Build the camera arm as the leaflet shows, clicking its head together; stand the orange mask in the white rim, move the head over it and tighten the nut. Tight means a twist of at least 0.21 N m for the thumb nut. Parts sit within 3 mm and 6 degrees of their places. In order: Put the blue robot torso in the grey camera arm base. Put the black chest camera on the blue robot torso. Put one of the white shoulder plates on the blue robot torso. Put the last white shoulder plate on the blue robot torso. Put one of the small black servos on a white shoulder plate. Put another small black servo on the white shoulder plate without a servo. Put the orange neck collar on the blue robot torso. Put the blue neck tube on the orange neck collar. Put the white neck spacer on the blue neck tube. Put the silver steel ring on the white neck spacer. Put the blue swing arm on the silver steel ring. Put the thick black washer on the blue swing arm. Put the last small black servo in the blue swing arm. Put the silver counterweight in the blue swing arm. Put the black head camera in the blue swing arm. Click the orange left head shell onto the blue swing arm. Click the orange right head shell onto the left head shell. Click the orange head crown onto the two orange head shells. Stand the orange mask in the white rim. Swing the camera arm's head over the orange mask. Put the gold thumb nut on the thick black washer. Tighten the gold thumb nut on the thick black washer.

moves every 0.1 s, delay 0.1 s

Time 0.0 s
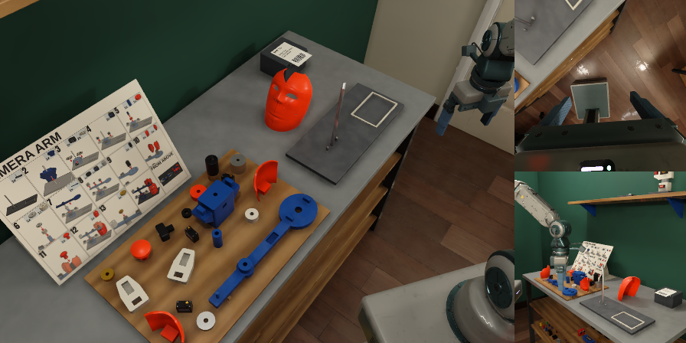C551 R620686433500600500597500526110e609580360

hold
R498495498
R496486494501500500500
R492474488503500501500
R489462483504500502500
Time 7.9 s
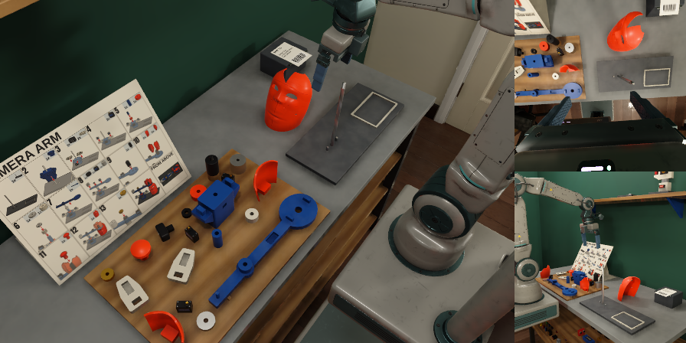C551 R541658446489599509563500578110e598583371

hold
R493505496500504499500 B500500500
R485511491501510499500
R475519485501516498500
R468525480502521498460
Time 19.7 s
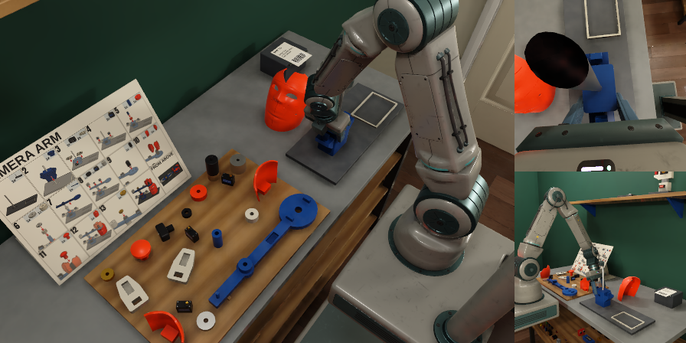C551 R551721462526591531576501435054e558593402

hold
R501501500500500500514
R500501500500500500509
hold
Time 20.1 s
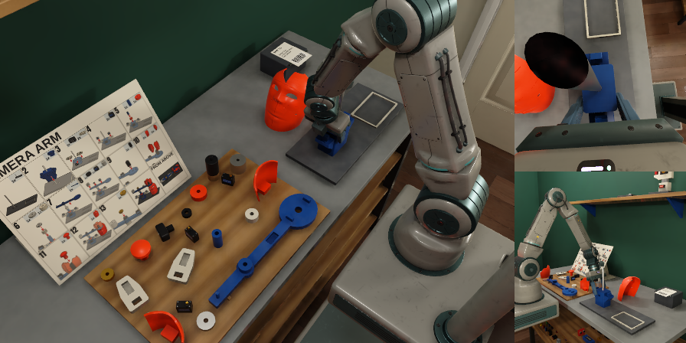C551 R551722462526591531576501435068e557594402

R499499500
hold
hold
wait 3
R498490497
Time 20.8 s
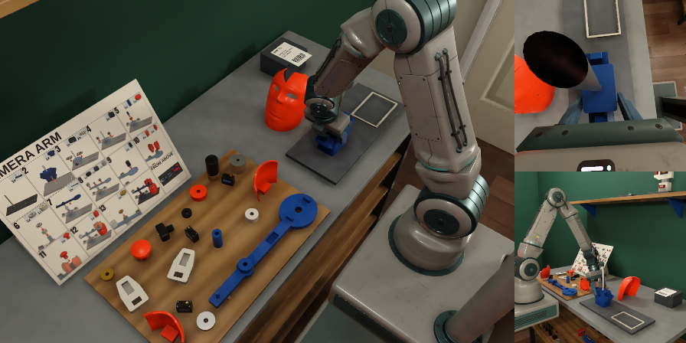C551 R551722462526591531576501435063e557594402

R494479493
R487467486500501500500
R479462480
R468465475499502501500
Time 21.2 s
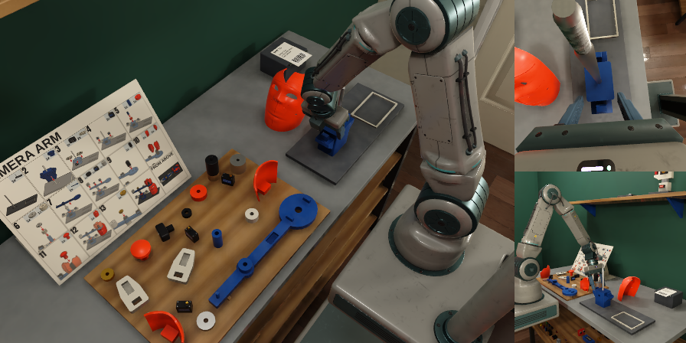C551 R547712458526591531576501435063e563590397

R460475470499503501489
R454489469498504501500
R451501469498504501500
R450509469498504502500
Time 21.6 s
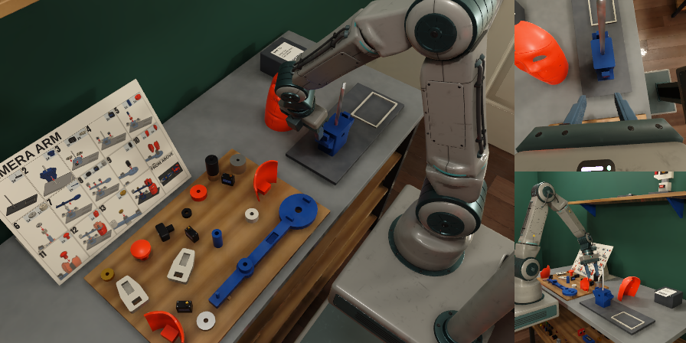C551 R531704446526592529573501432052e566588390

R450512469499504502500
R450512470499504502500
R450512470498505502500
R450512470498505502500e470517501
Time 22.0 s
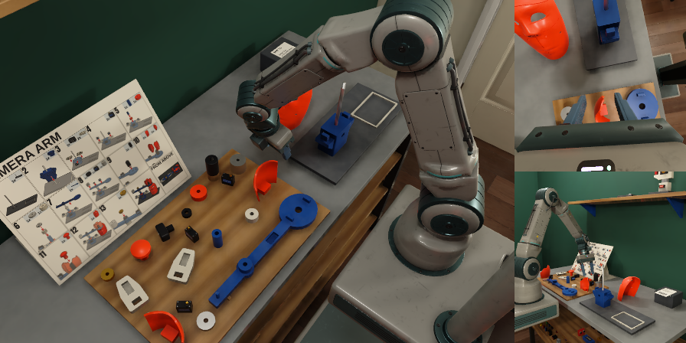C551 R510708434525593526569502427052e554592389

R450513470498504502500
R450513470498504502500
R450512470498504502500
R450512470499505502500
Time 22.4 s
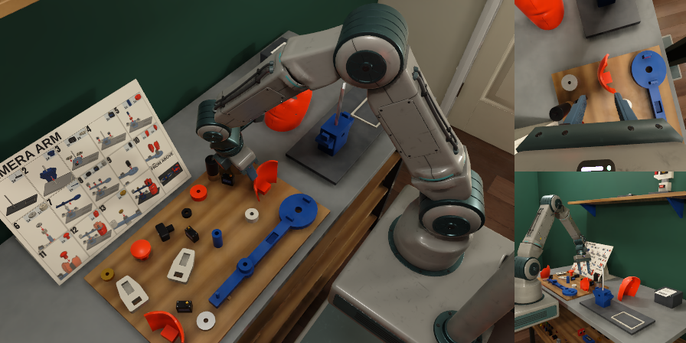C551 R490713422525594522564501423052e541600389

R450512470499505502500
R450513470498504502500
R450512470498504502500
R450512470498504502500
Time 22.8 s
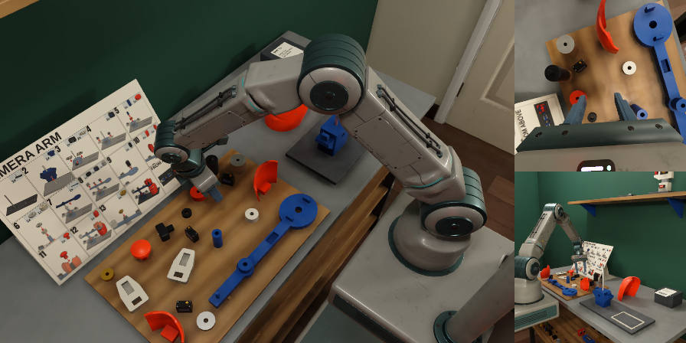C551 R469718410524595518559501419052e527610386

R451512470499505502500
R452512471499505502500
R456511473498504502500
R465509479e480532496
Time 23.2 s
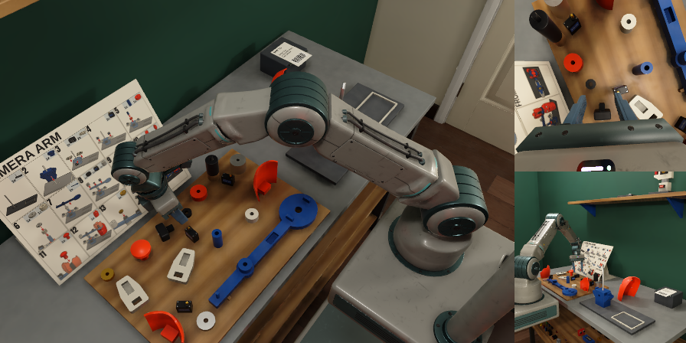C551 R449723398523596515553501415052e515624381

R476506486499502501500e486524499
R488503493
hold
hold
